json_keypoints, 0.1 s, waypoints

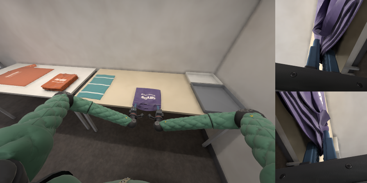R 745 -108 30, 100 0 -10, 10 0 100, 9. L 745 112 29, 100 -1 -9, -9 0 -100, 7. Base. Camera 148 11 742, 75 10 -66, 13 -99 0
{"right": {"points": [625.7, -108.1, 42.0, 743.7, -108.2, 15.9, 746.6, -108.2, 44.3]}, "left": {"points": [625.8, 113.1, 40.2, 744.0, 112.0, 15.5, 746.6, 112.0, 42.5]}, "base": [0.0, 0.0, 0.000]}

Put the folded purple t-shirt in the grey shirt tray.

{"right": {"points": [630.2, -106.2, 59.1, 746.5, -106.3, 26.8, 750.8, -106.4, 52.8]}, "left": {"points": [630.8, 113.5, 57.8, 747.3, 112.4, 26.3, 751.4, 112.4, 52.0]}, "base": [-0.7, 0.0, 0.000]}
